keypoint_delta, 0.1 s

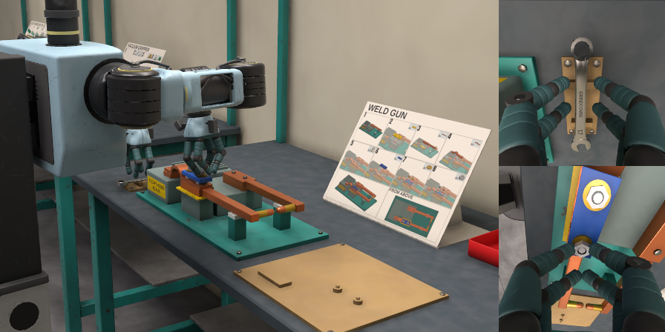R -103 481 1653, 12 99 -12, 68 0 74, 13, tips 19 -14 130, 19 15 130, -19 8 128, -19 -8 128. L -320 571 1947, 0 100 0, -54 0 84, 27, tips 19 22 131, 19 -22 131, -19 -22 131, -19 22 131. Base. Camera 611, 0 27 96, 100 -1 0

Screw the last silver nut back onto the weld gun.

R502500500478499510473499467t500505498i500489496m500498499r500502499 L500500500497499503502499495t500500500i500499500m500499500r500501501 B500500500
